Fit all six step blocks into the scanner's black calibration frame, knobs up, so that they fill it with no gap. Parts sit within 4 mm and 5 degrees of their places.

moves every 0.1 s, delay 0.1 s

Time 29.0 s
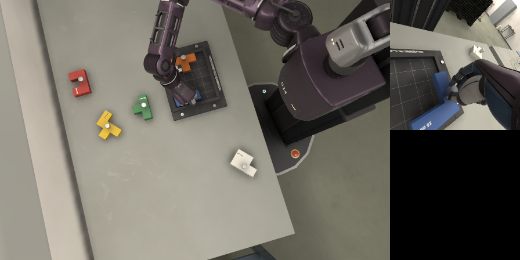C581 R494763323497600502580504440010t512531605i519553604m503553604r493527557l484528552e499699392

hold
R501499500500501501500
R501501500498504504500
R502503501496507507500
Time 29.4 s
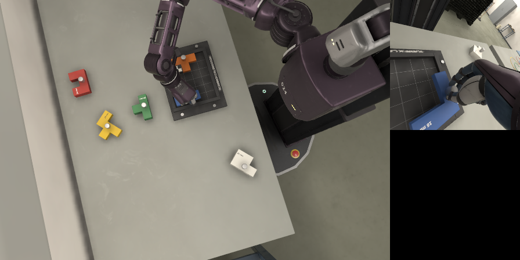C581 R494763323495600502579505438010t512531605i519554604m503553604r493527557l484528552e499698393

R503504501496505506500
R502504500
R501505499
R501505499
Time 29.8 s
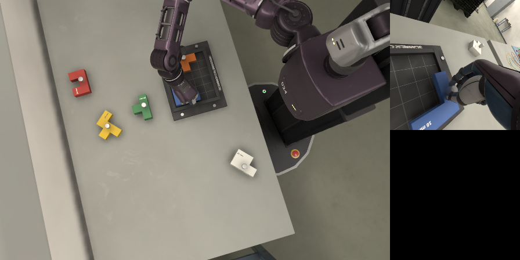C581 R494765324489599498575507434010t512531605i519554604m503553604r493527557l484528552e501699396

R501504499
R501503499
R500502499
R500502498
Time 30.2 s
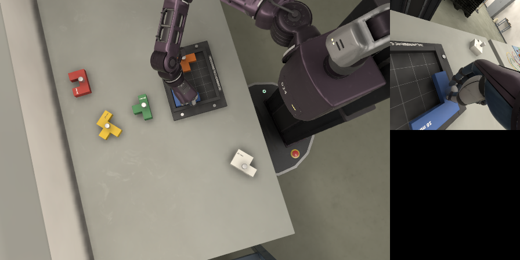C581 R494767324489599498575507434010t512531605i519554604m503553604r493527557l484528552e501700396

R500502498
R500502498
R500502499
R501502499
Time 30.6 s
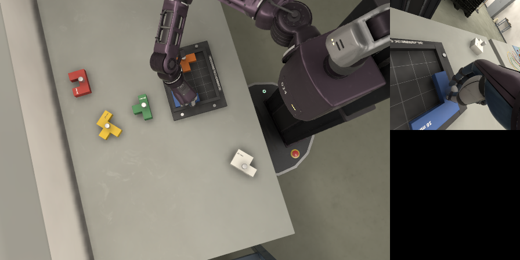C581 R494768323489599498575507434010t512531605i519554604m503553604r493527557l484528552e501701395

hold
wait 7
Rt502497500i500505500m500505500
Rt505490500m500505499
Rt508491500m501505499
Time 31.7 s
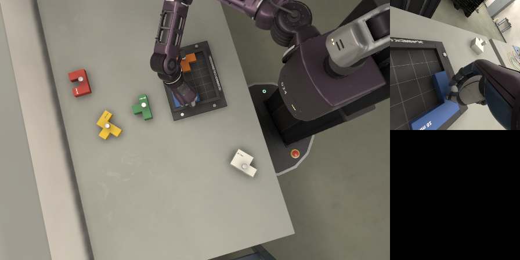C581 R494769323489599498575507434010t512531605i519554604m503553604r493527557l484528552e501701395

Rt505490499i499505499m500505499
Rt498489499i499505500m500506501
Rt495493499i499504501m500504502
Rt495497500i500501501
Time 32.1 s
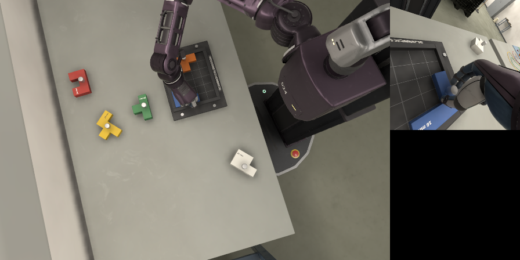C581 R494768323489599498575507434029t518519605i518561604m503560603r493527557l484528552e501701395

Rt497500500i500500501
Rm500500501
hold
hold
R500494499
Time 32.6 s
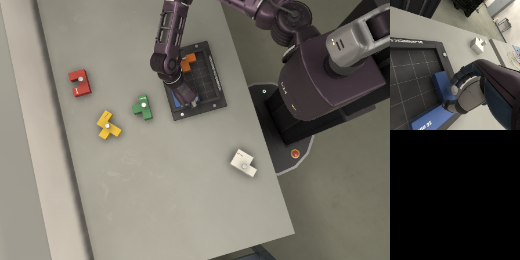C581 R494769323489599498575507434034t513516604i518562605m504563605r493527557l484528552e501701395

R498486498500502500500
R491479496500507499500
R481477492500513499500
R466483487500521499500
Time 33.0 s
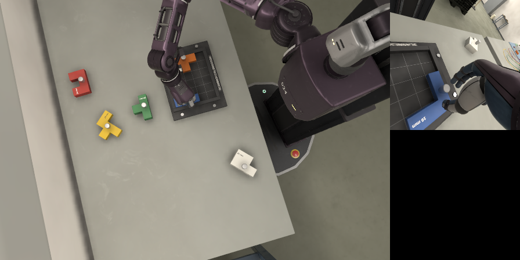C581 R491762322490599499570506429034t513516604i518562605m504563605r493527557l484528552e501699396

R454492482500528498500
R445498479500534498500e488499480
R439500477500538498500e486498475
R437500477499540498500e487498474
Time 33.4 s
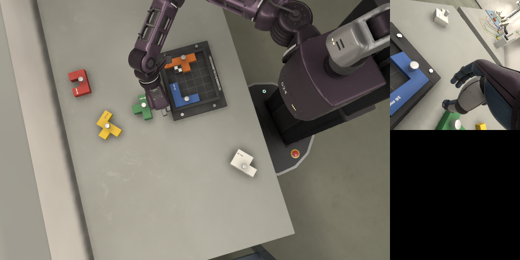C581 R471759315494600503534505406034t513516604i518562605m504563605r493527557l484528552e497698390

R437500477498540498500e487498470
R438499477498540499500
R439500478498539500500
R446503480498535500500
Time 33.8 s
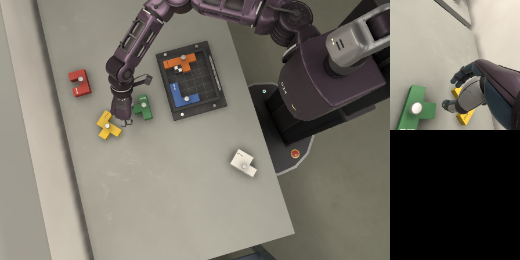C581 R444759305500600503477502403034t513516604i518562605m504563605r493527557l484528552e491697376

R455505484498529501500
R468506489499521501500
R481506493500513501500
R492505497
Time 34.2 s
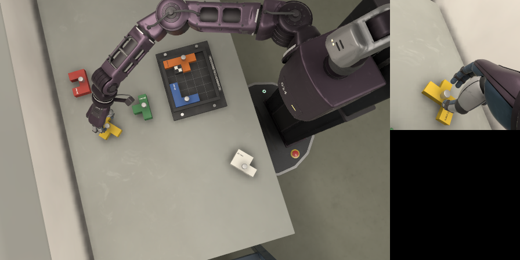C581 R427761299502600500443501418034t513516604i518562605m504563605r493527557l484528552e488699361

hold
hold
R501499499500500501500
R501500499
